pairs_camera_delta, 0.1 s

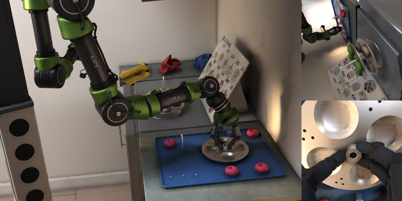R 277 162 1532, 6 90 42, -95 -8 32, 12, tips 0 -15 145, 12 14 146, -12 14 146. L -192 -84 1901, 59 60 -54, 15 58 80, 126, tips 0 75 145, 12 -74 147, -12 -74 147. Base. Camera 1704, -7 -90 -42

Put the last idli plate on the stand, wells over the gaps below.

R: position x=-1 y=-16 z=-7 grip=-12 thumb thumb_x=+0 thumb_y=+5 thumb_z=-2 index index_x=+0 index_y=-5 index_z=-2 middle middle_x=+0 middle_y=-4 middle_z=-2 | L: position x=+0 y=+0 z=+0 rotation rx=+0.0 ry=+0.0 rz=-0.1 | base forward=+0 left=+0 turn_left=+0.0
